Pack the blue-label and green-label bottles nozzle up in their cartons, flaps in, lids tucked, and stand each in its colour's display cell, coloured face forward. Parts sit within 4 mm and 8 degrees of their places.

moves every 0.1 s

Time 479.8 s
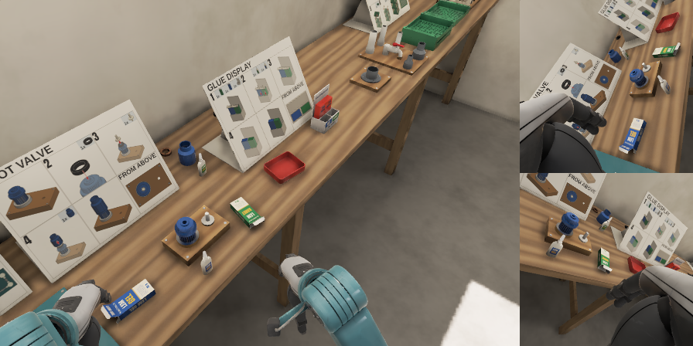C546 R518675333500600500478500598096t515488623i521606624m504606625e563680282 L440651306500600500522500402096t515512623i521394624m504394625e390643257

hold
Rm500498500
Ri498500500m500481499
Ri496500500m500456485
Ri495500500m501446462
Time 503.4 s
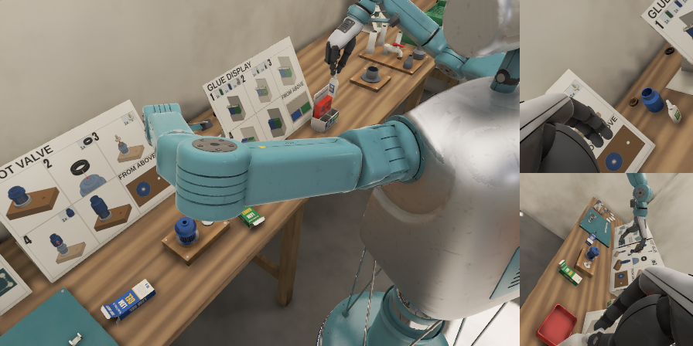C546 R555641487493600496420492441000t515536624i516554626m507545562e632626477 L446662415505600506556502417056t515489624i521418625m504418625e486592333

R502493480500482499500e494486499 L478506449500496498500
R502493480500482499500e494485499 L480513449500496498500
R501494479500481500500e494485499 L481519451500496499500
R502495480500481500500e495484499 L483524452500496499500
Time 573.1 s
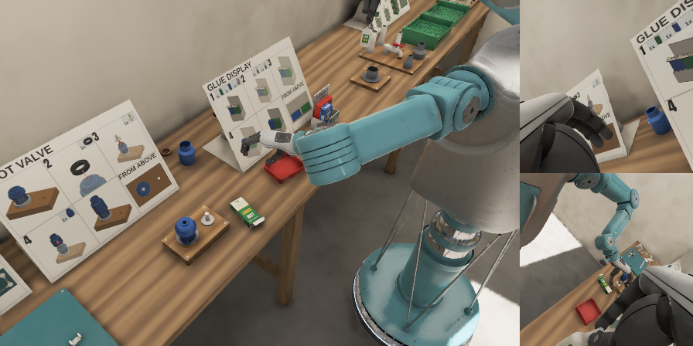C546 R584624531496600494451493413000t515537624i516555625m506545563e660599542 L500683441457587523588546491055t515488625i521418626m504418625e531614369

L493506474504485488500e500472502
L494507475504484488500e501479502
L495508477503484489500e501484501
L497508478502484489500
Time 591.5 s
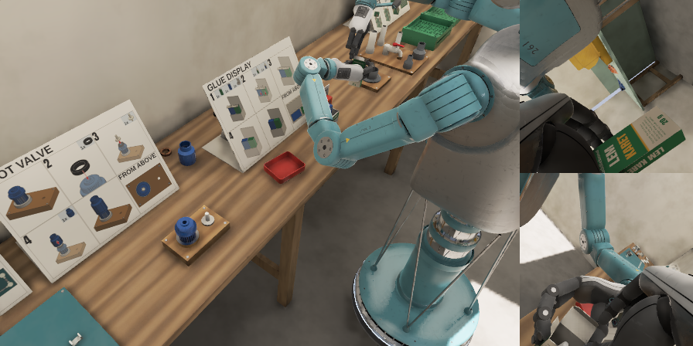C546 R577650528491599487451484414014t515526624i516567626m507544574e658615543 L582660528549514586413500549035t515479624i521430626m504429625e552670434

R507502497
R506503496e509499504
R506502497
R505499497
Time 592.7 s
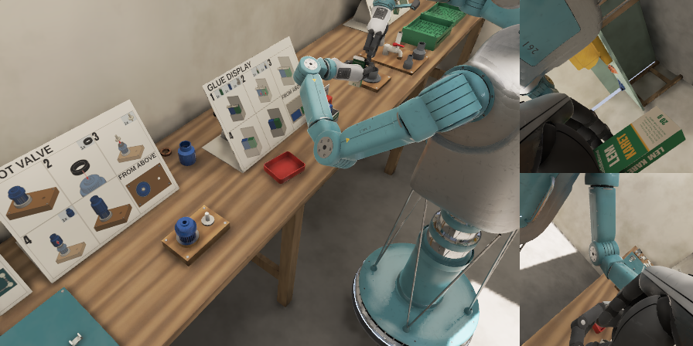C546 R589648521491599487451484414014t515526624i516567626m507544574e671616549 L582660528549514586413500549035t515479624i521430626m504429625e552670434

R504510497
R500509500 Lt502487498
R497505502
R495502503
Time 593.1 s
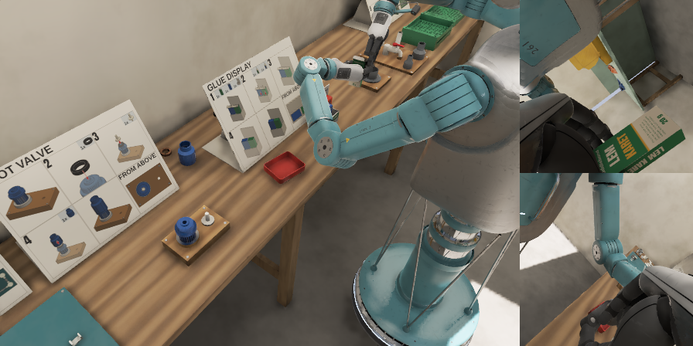C546 R589652521491599487451484414014t515526624i516567626m507544574e672618549 L582661528549514586413500549035t515479625i521430626m504429625e552670434

R494499503
R494496503
R494495503
R494496503
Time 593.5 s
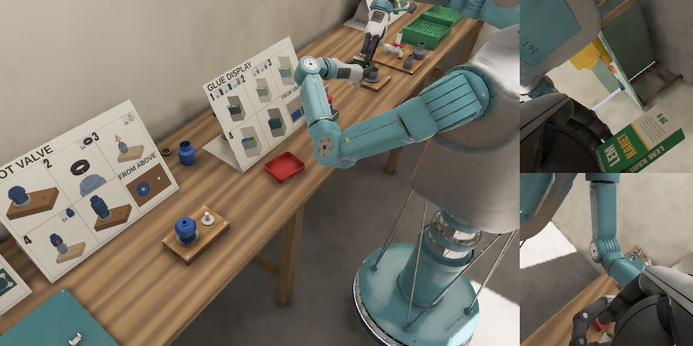C546 R587651522491599487451484414014t515526624i516567626m507544574e669617548 L582660528549514586413500549035t516479625i521430626m504429625e552670434

R494497503
R495498504
R494499504e495495498
R493501504
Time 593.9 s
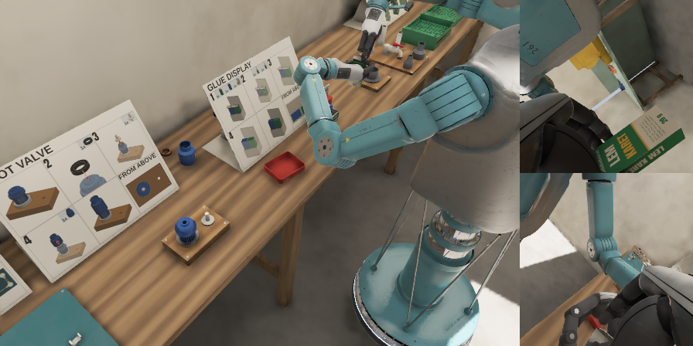C546 R584650524491599486451484414014t515526624i516567626m507544574e667616547 L582661528549514586413500549035t516479625i521430626m504429625e552670434

R494503504
R495503504
R495503504
R496501506501500500500
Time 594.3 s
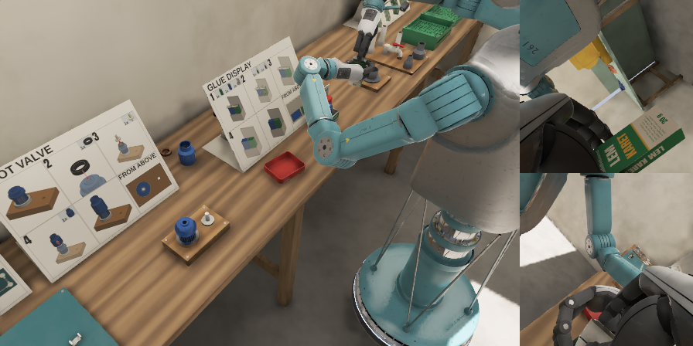C546 R582651525491599487451484414014t515526624i516567626m507544574e664616546 L582660528549514586413500549035t516479625i521430626m504429625e552670434

R498499508
R502498508
R504499508498500502500
R505500510494500504500
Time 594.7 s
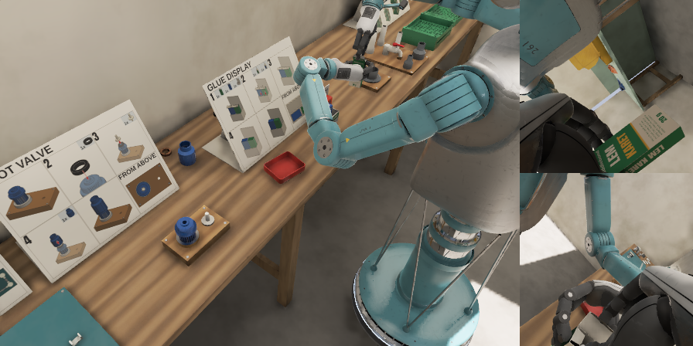C546 R582650529490599486452483414015t515526624i515568626m507544574e664616546 L582661528549514586413500549035t516479625i521430626m504429625e552670434

R506502511490500505500
R506502510487500507500 Lt500486497m501504498
R505502508487500507500
R504501507488500507500
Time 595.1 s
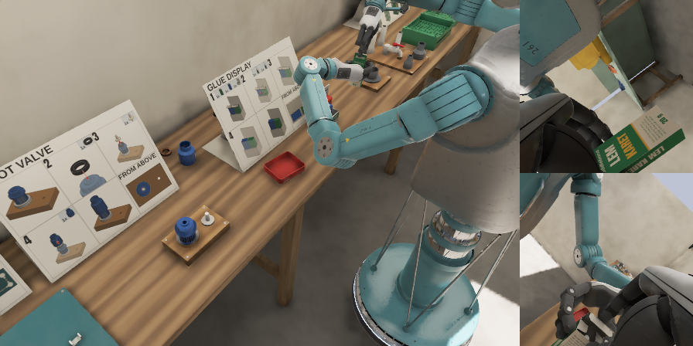C546 R584651532481593470454464419014t515526624i516567626m507544574e667623547 L582660528549514586413500549035t516479625i521430626m505429624e552670434

R503500504491500505500
hold
hold
hold
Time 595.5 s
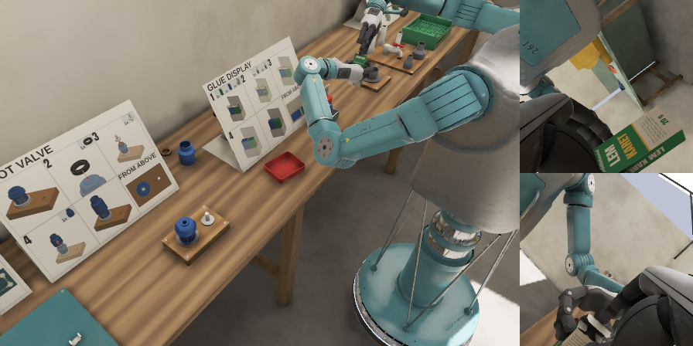C546 R585651533477590462456456422014t515526624i516567626m507544574e668626547 L582660528549514586413500549035t515479625i521430626m505429624e552670434

hold
hold
Rt500506500i500494500
hold
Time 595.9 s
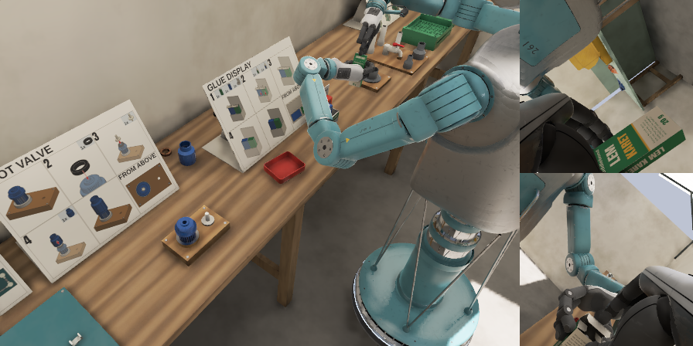C546 R584651533477590462456456422012t515527624i516566626m507544574e668626547 L582660528549514586413500549035t515479625i521430626m505429624e552670434

Rt500505500i500494500
Rt500505500i500495500
Rt500501499i500497499
Rt500505499i501493498
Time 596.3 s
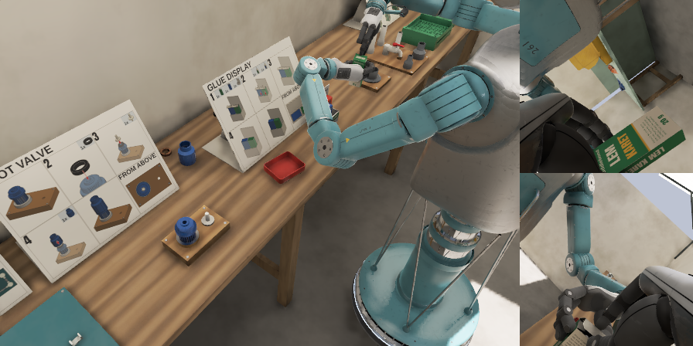C546 R584651533477590462456456422003t515534624i516559626m507544574e668626547 L582660528549514586413500549035t515479625i521430626m505429624e552670434

Rt500500499i500498500
Rt500504499i500496499
Rt500507498i501493497m500500497
Rt501510497i502490496
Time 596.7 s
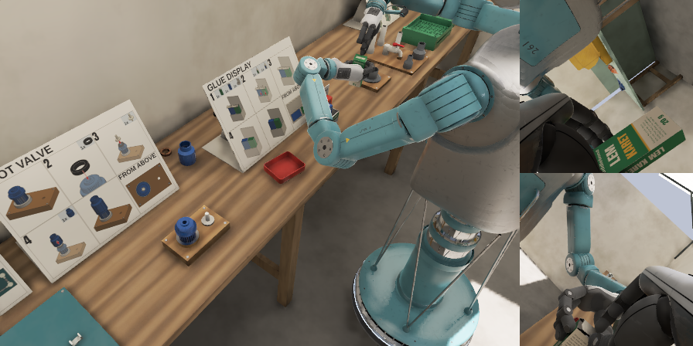C546 R584651533477590462456456422000t515538623i517553624m507544573e668626547 L582660528549514586413500549035t515479625i521430626m505429624e552670434

Rt501507498i501493498m500500497
Rm500500497
Rm500500497
Rt500496502i499507502m499500504
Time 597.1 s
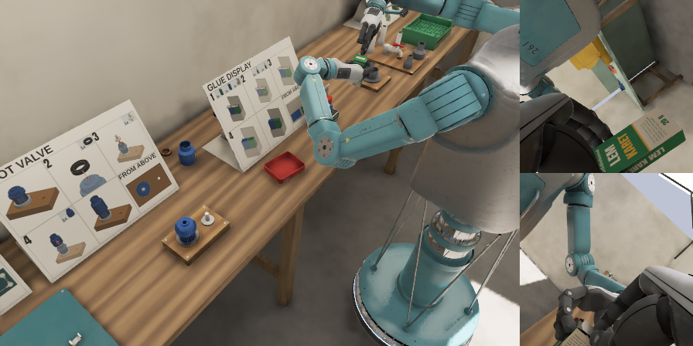C546 R584651533477590462456456422000t515540623i517551624m507544569e668626547 L582660528549514586413500549035t515479625i521430626m505429624e552670434

Rm500498504
R499500498501500500500m500499504
R498500496503501500500i499505501m500500502
R498501495
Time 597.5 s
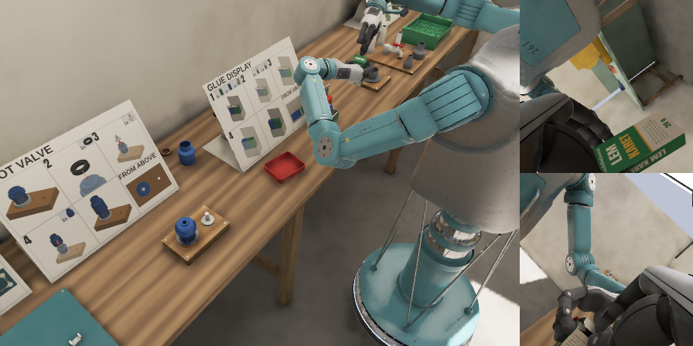C546 R584650532477590464455457421000t515536624i516555625m506543574e669625547 L582661528549514586413500549034t516479625i521430626m505429624e552670434

R498502495i499505501
R497502496502500499500 Lm500503500
R497502496503500498500
R498503496504500497500
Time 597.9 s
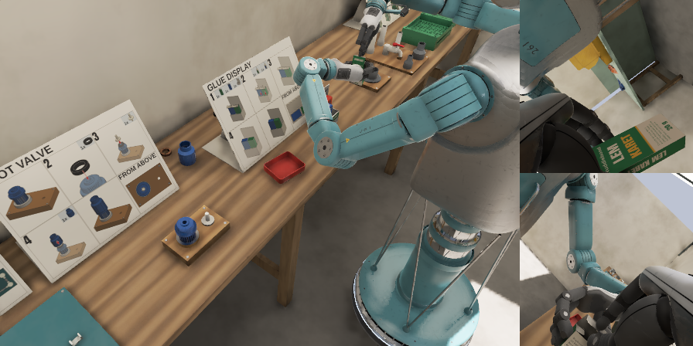C546 R583650531478592467455460420001t515536624i516559626m506543574e668625547 L582661528549514586413500549034t517479625i521430626m505429624e552670434

R499504497504500497500i500501501e499493500
R499504498504500498500
Ri500498500
R500504500501500499500
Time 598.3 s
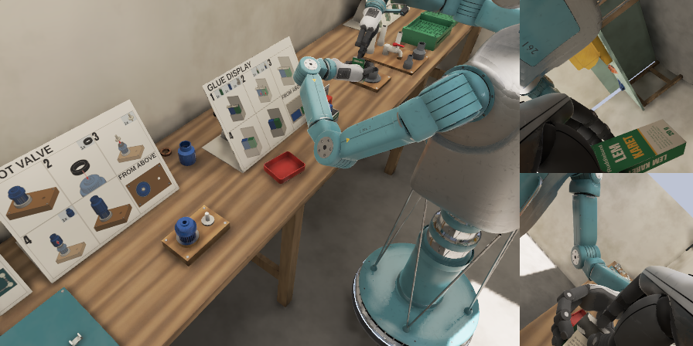C546 R583651530480594471454465418002t515536624i515562627m506543574e668622547 L582661528549514586413500549034t517479625i521430626m505429624e552670434

Ri501495499
hold
Ri501495498
Ri500496498
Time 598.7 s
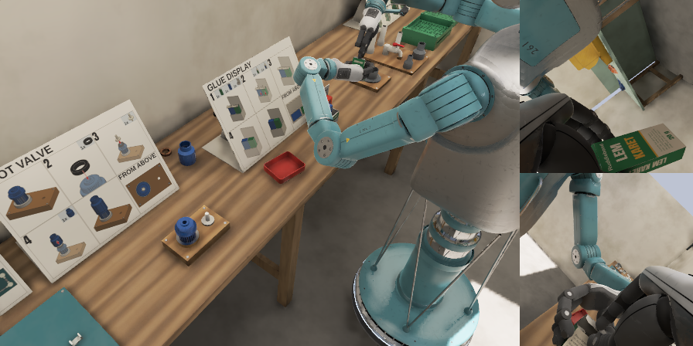C546 R583651530481594471454465418000t515536624i516558626m506543574e668622547 L582661528549514586413500549034t517479625i521430626m505429624e552670434

hold
hold
R500502500501500499500t500501500i500502501
R500502500502500499500t500505500i500499501
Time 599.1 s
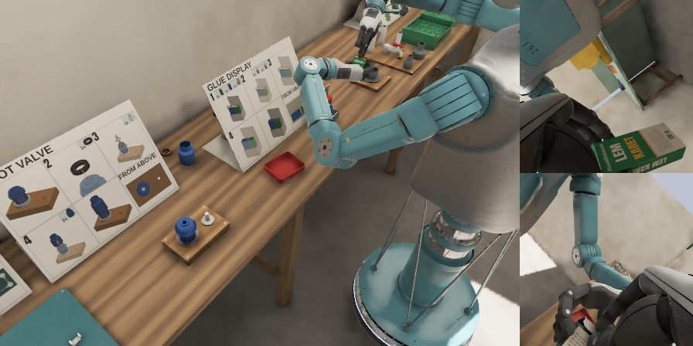C546 R583651530481594472453466418000t515536625i516555624m506543574e668622547 L582661528549514586413500549034t516479624i521430626m505429624e552670434

R500502500502500499500
R500503500502500498500t500505500i500499501
R501502500t500504500i500499501
R501502501t500502499
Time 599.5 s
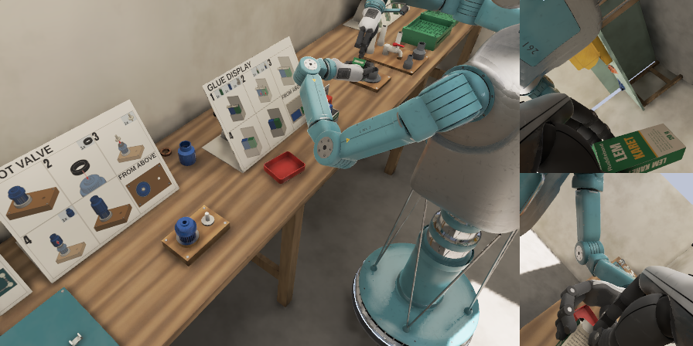C546 R583652531483595474453469418000t515539625i517552625m506543574e667621547 L582661528549514586413500549034t516479624i521430626m505429624e552670434

Rt500506498i500499499m500500498
R501502500t500507498i500498499m500500497
R501501500m500500497
R501501501m500500497
